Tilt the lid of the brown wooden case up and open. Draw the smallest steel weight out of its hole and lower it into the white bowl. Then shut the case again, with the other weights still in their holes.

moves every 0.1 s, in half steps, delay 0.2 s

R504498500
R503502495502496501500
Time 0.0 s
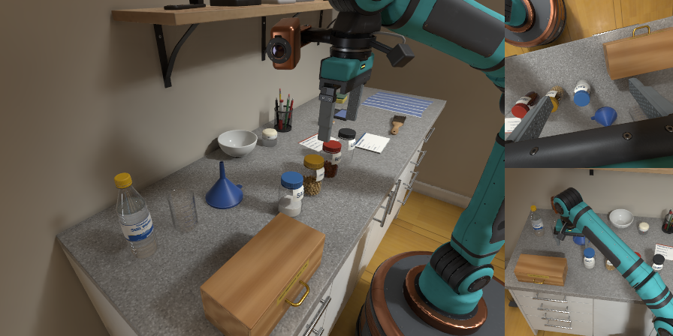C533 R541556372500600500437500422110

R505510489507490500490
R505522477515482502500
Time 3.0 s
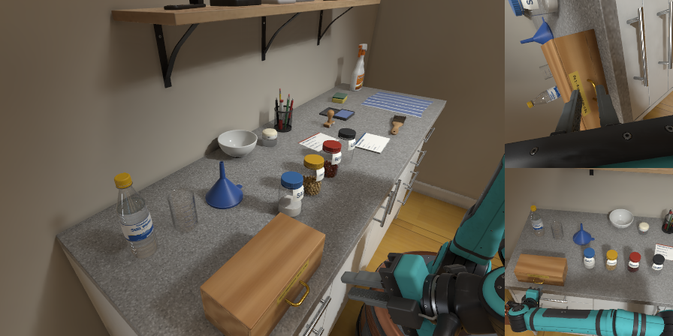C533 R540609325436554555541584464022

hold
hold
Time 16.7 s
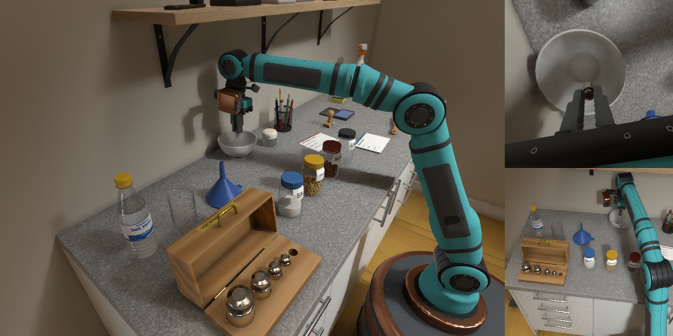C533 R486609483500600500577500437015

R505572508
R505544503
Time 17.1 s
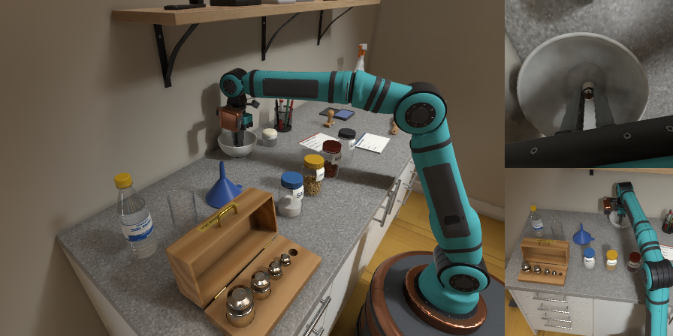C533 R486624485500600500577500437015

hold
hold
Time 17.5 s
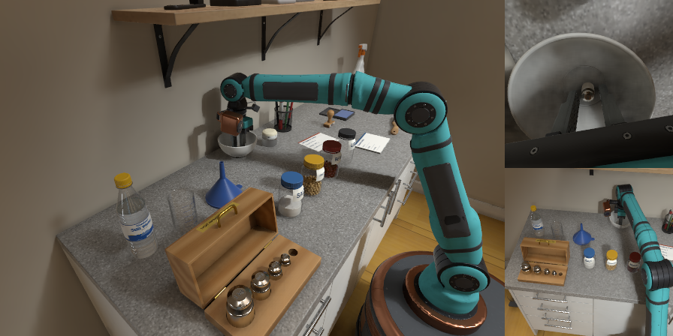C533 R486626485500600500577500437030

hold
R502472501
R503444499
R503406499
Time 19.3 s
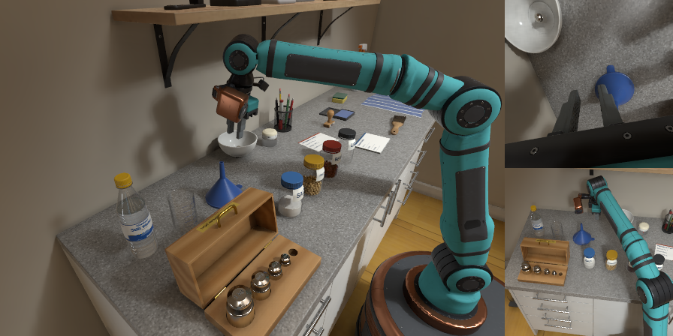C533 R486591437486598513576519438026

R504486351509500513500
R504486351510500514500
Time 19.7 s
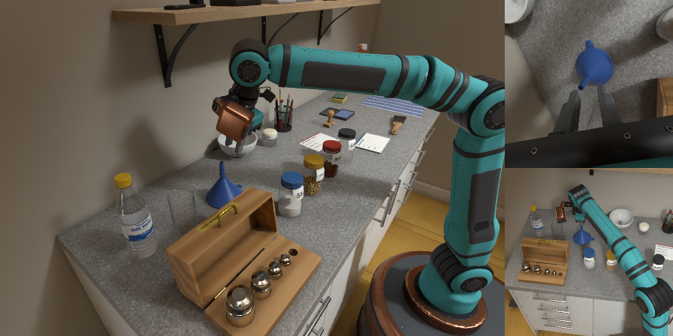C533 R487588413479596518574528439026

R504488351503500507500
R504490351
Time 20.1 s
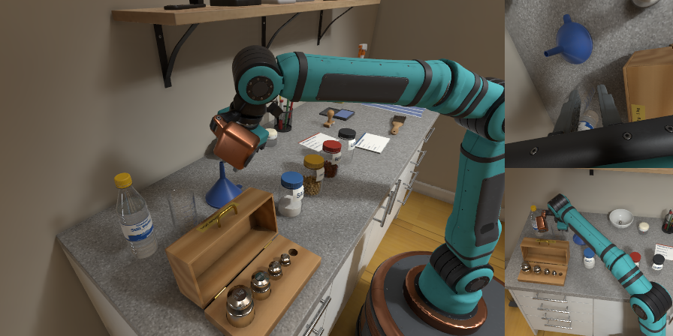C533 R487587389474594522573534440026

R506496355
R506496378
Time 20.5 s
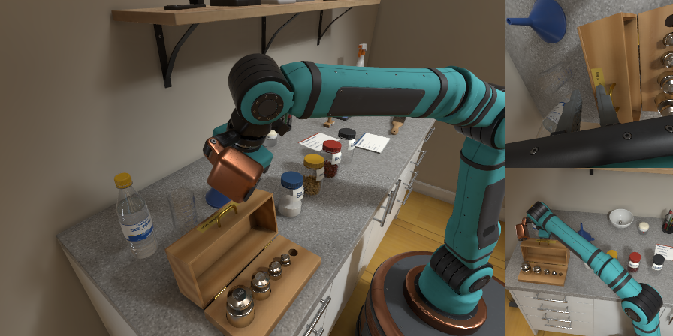C533 R487587365474594522572534440022

hold
hold
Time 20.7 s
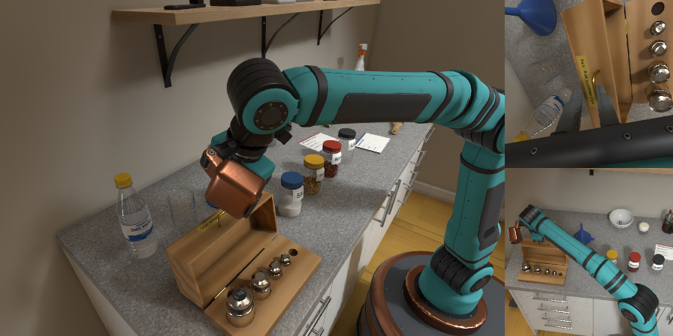C533 R487587358474594522573534440022

R504496498
hold
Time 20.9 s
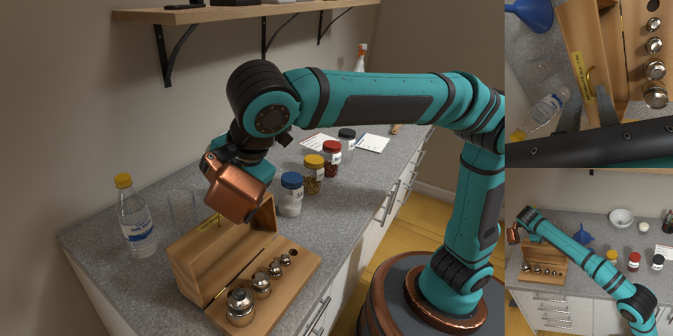C533 R487587356474594522573534440022

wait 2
R501506503
R497518505
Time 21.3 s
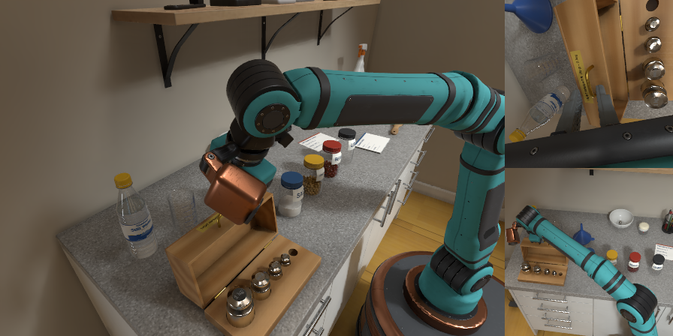C533 R488586356474594521573534440022

R493532507502498501500
R493538507
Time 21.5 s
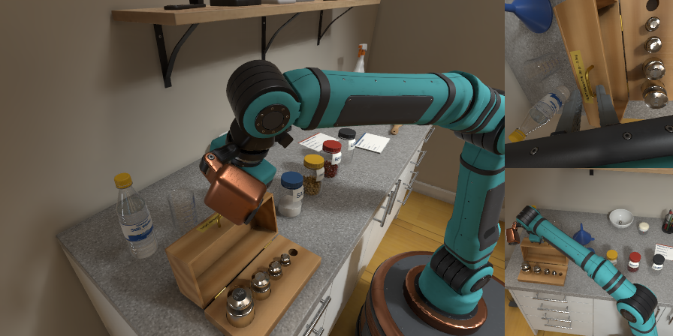C533 R487587356474594521573534440022

R495532508
R499522506500500500500
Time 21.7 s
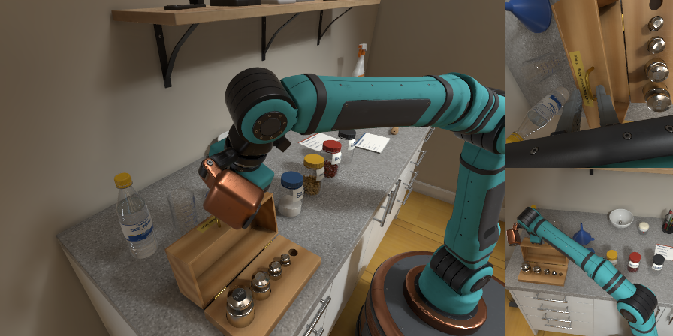C533 R487590357474594522573534441022

R500512504
hold
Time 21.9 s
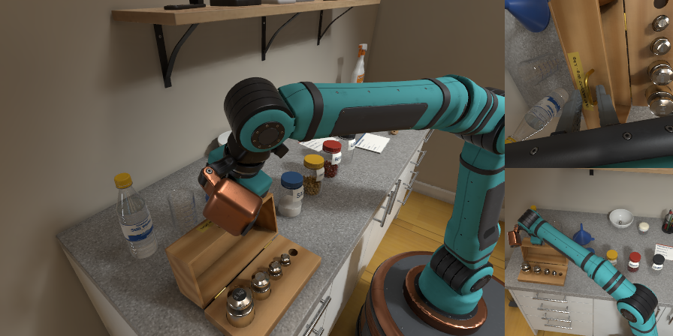C533 R486593357473594522573534441022

hold
R503496499500500500478
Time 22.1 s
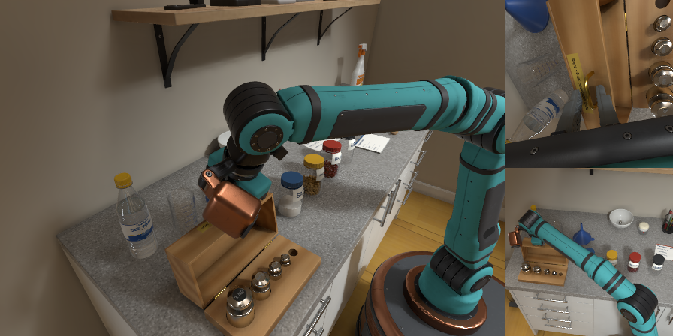C533 R486594357474594522573534441022

R504496500
hold
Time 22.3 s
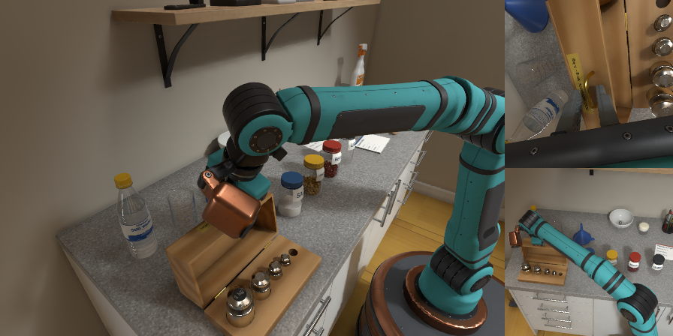C533 R485594357474594522573534441018

hold
hold
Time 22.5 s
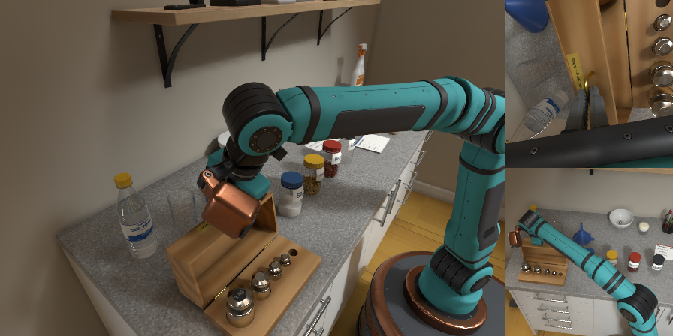C533 R485594357474594522573534440006

hold
R514492492502498504500
R526490481506498509500
R546486465512498515500
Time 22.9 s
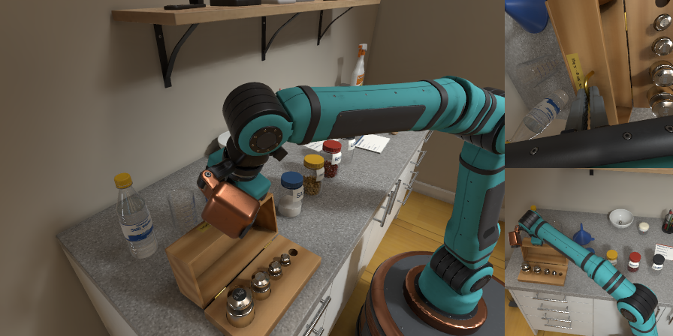C533 R486594357474594522572534440005

R564486451517498518500
R578494440519498522500
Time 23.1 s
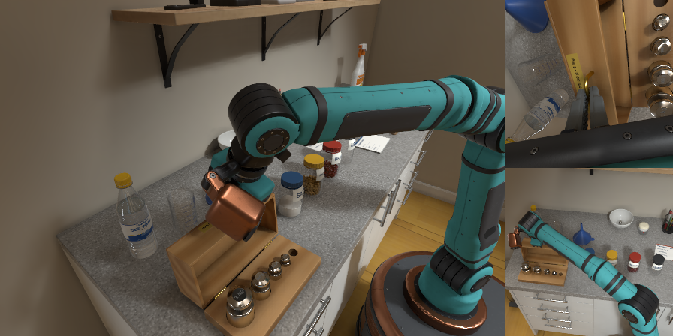C533 R487594356471593523571537441005

R584504434521498523500
R585518433521498523500
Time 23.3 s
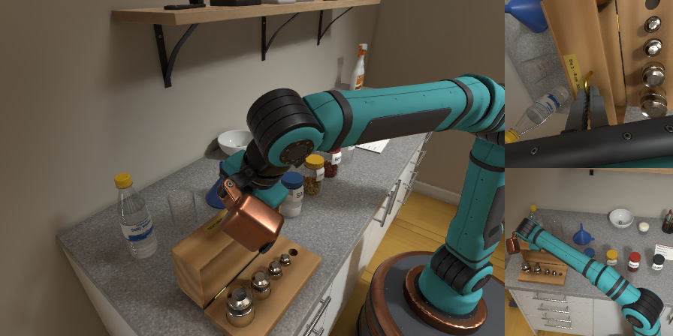C533 R492592352465590528569544443006

R584530434521500523500
R579544438522500525500
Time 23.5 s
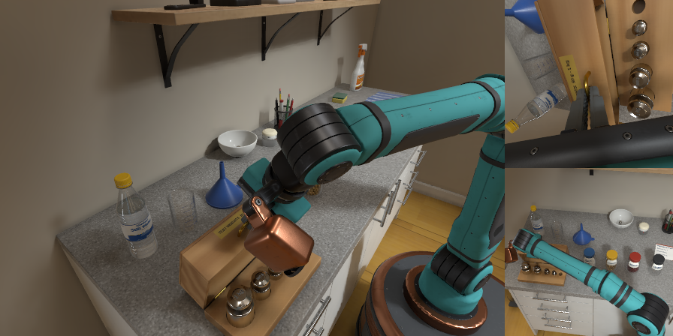C533 R499593347459585533566553446006

R574556442522500525500
R566568447522498525500
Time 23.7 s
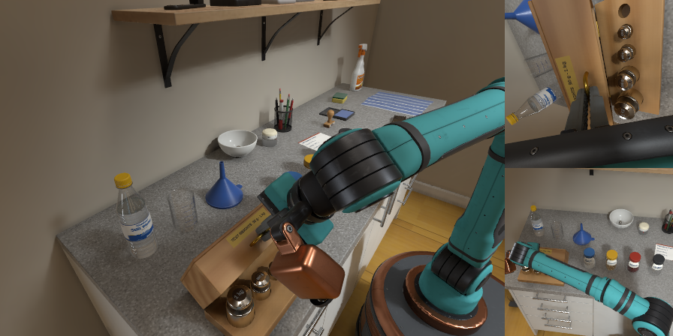C533 R505595341454580538562560449006

R560578453520500524500
R551582461520500524500
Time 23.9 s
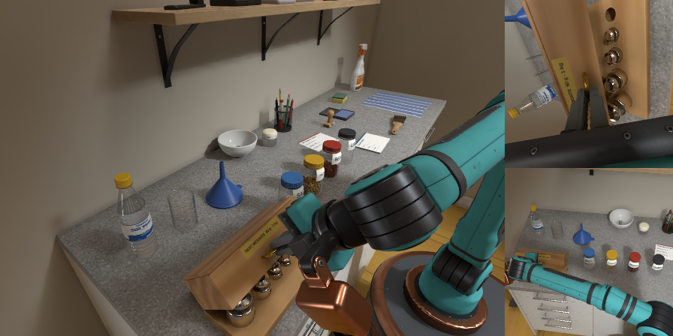C533 R511600337448574543557568453006

R541584469518500523500
R530574479516500520500
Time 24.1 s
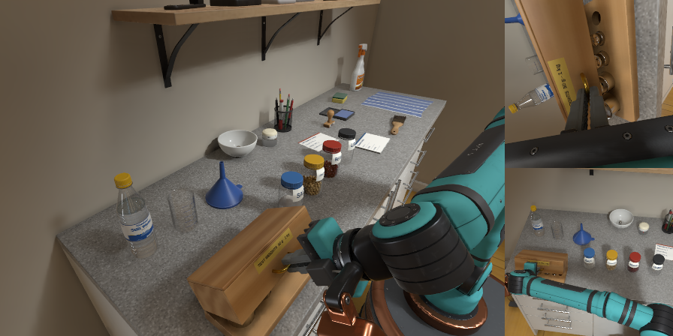C533 R516606333442567547552574458006

R521564485513500517500
R514546492509500513500
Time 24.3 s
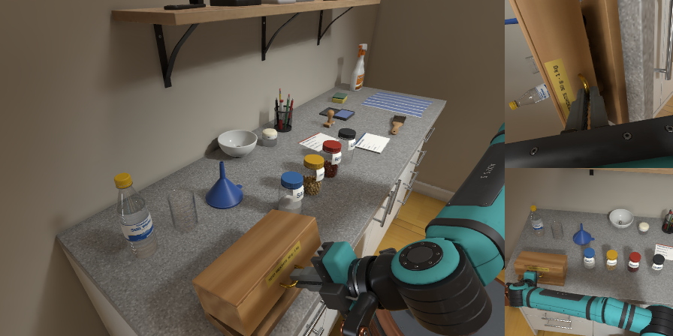C533 R519613330438560550547580462006

R509532496506500509500
R506516499
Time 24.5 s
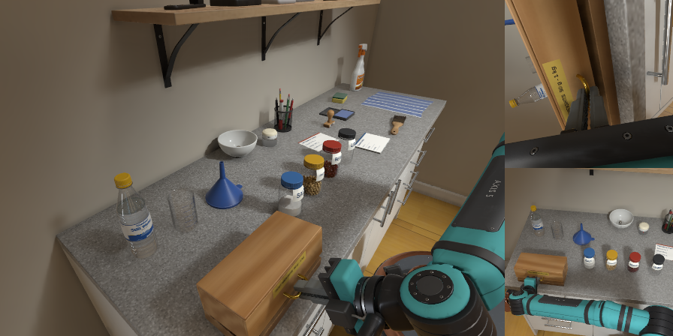C533 R520618329435556552543583465006

R504506500
hold
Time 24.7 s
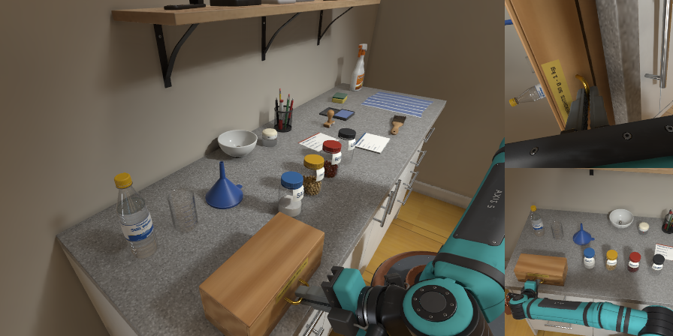C533 R521621329434553553542585467005

hold
hold
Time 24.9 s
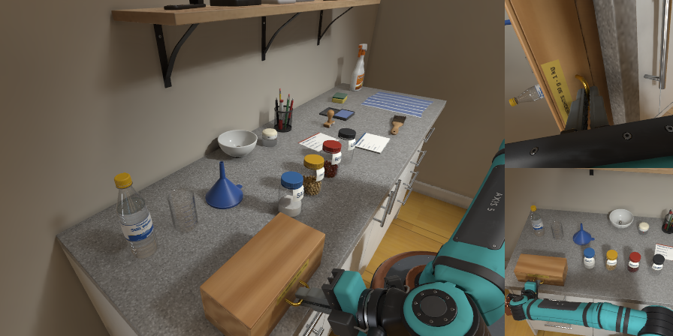C533 R521621329434553554541585467005

R503496502497500501516
hold
hold
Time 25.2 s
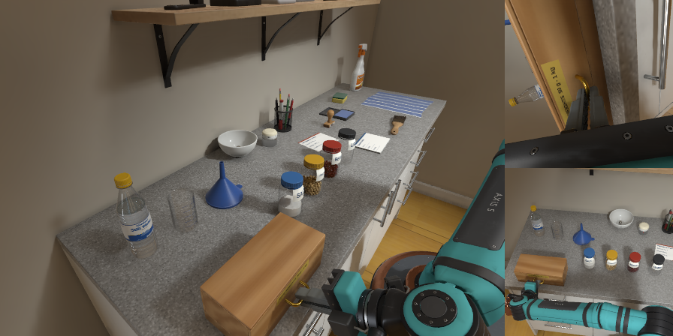C533 R521621329434553554541585468005

hold
R504496498
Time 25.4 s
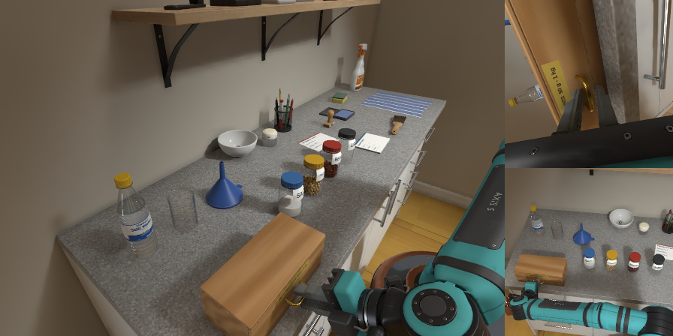C533 R521621329434553553541585467021

R515488488
R527476479500502500509
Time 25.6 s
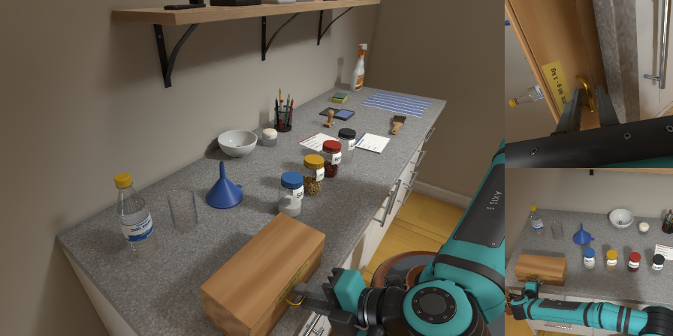C533 R521621329434553553541585467021

R544454468
R552434462502500501520
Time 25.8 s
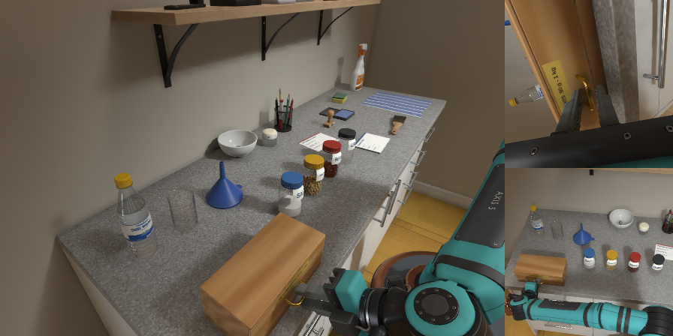C533 R522621328434553553541585467021

R553416460
R547406463500500500507
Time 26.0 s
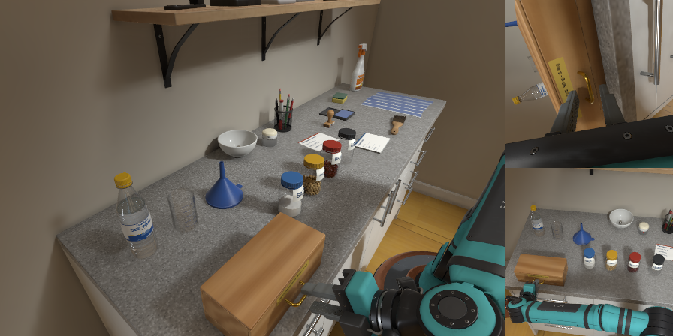C533 R525617325434553553541585466041

R536416473
R526434481
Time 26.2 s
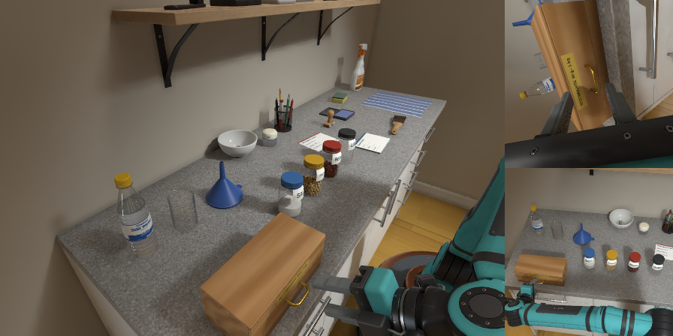C533 R530610322434553553541585467054

R518460490
hold
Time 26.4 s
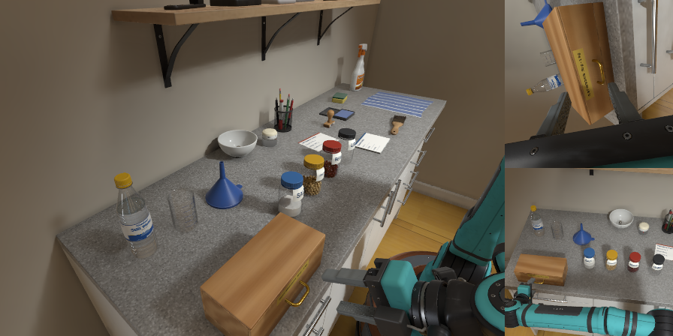C533 R532604320434553553541585467055

hold
hold
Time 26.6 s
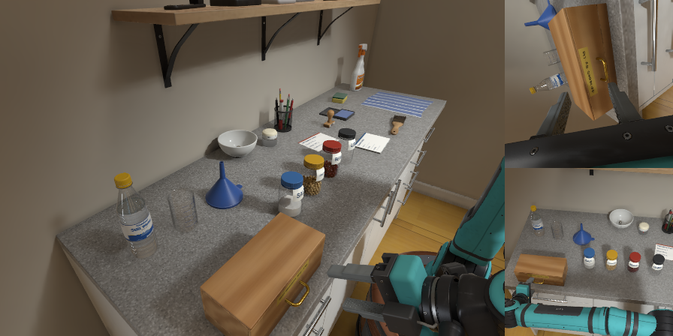C533 R533601319434553553541585466055

hold
hold
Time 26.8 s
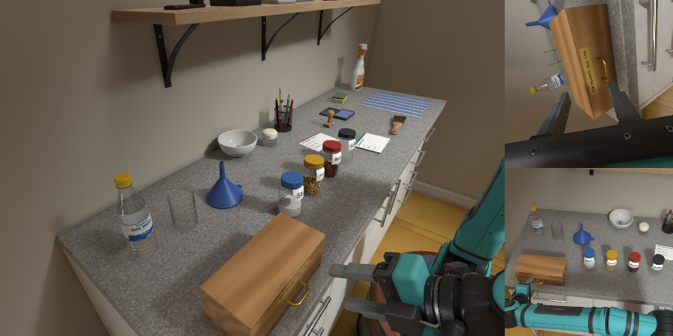C533 R534600319434553553541585466055

hold
hold
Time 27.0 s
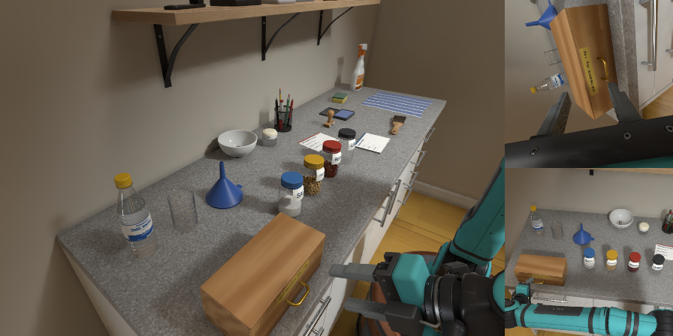C533 R534600319434553553541585466055

hold
hold
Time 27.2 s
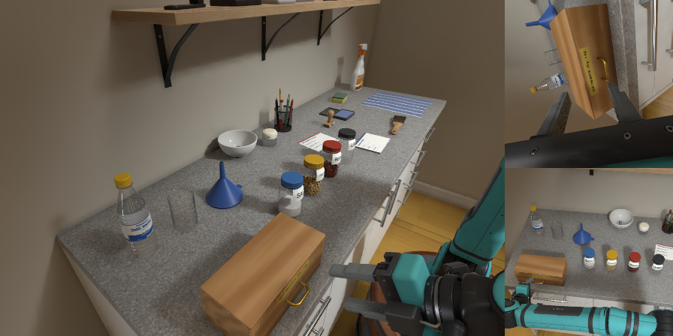C533 R534600319434553553541585466055

hold
hold
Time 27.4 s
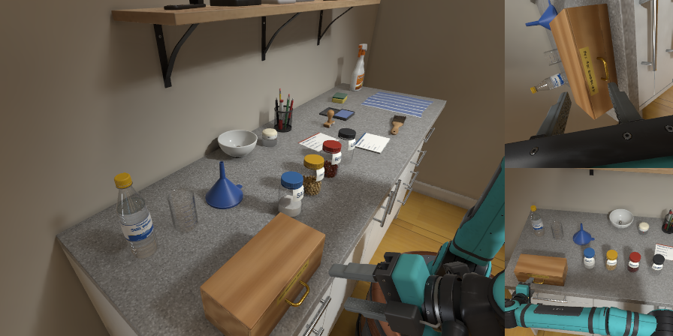C533 R534600319434553553541585466055

done
